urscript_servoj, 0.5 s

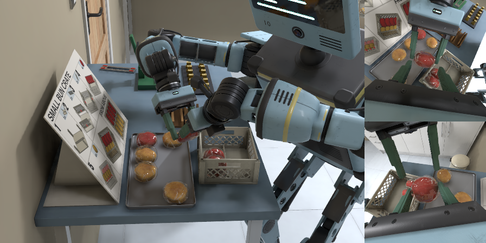R joints 131 56 -84 113 -63 55 -25, 507 -121 132, 15 73 -67, 98 -20 0, 64. L joints 143 18 -95 84 -45 60 138, 512 -77 163, -14 -65 -74, -98 20 0, 67. Torso joints 302. Base. Camera 1172 625 756, -57 -65 -51, -76 65 1
servoj([2.2948, 0.9772, -1.4692, 1.9684, -1.0924, 0.9598, -0.4403]) # right
rq_move(107) # right
servoj([2.4966, 0.3158, -1.6509, 1.4687, -0.7871, 1.0511, 2.4070]) # left
rq_move(101) # left
set_torso([0.302])
set_base([0.000, 0.000, 0.0000])

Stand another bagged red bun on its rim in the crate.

servoj([2.2947, 0.9771, -1.4690, 1.9677, -1.0915, 0.9601, -0.4403]) # right
rq_move(113) # right
servoj([2.4851, 0.2959, -1.6579, 1.4689, -0.7993, 1.0265, 2.4109]) # left
set_base([0.000, 0.000, -0.0001])
